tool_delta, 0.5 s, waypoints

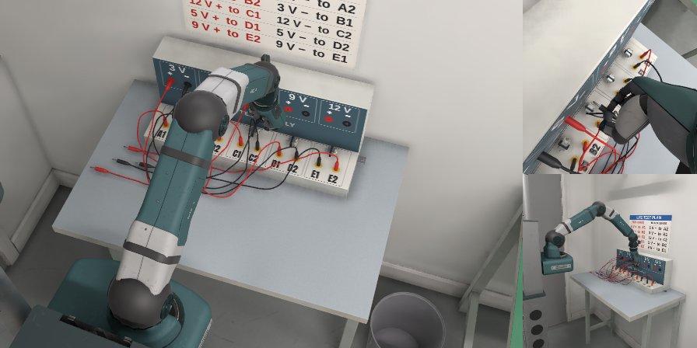R -7 1371 1079, -51 79 34, 76 60 -24, 0, tips 19 36 106, 19 56 108, 7 45 62. Base. Camera 1517, 0 83 55, 100 0 0

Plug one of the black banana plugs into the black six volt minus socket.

R518502501500505492500t500506498i501493495m500500500 B500500500
